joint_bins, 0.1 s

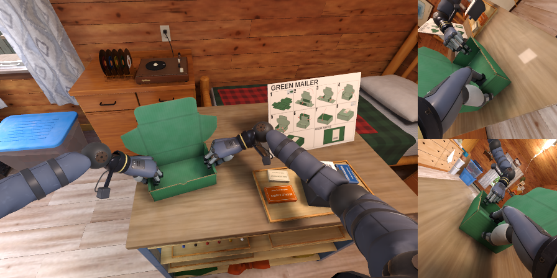R joints 36 33 -39 74 107 -70 -89, 538 -123 52, 11 43 -90, -10 90 42, 5, tips 14 40 125, 23 60 124, 4 60 126, -10 43 56, -22 42 51. L joints 64 42 -86 91 94 -46 -55, 522 108 38, 15 1 -99, 1 100 1, 3, tips 15 -39 125, 23 -58 124, 6 -57 123, -10 -43 55, -22 -42 51. Torso joints 759. Base. Head -12 46. Camera 126 -19 632, 68 -15 -72, -22 -98 0

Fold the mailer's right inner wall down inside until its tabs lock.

130 130 123 134 118 132 139 0 128 125 130 128 129 128 128 129 129 128 128 128 128 128 128 128 128 128 128 128 128 128 0 128 128 128 128 128 128 128 128 128 128 128 128 128 128 128 128 128 128 128 128 128
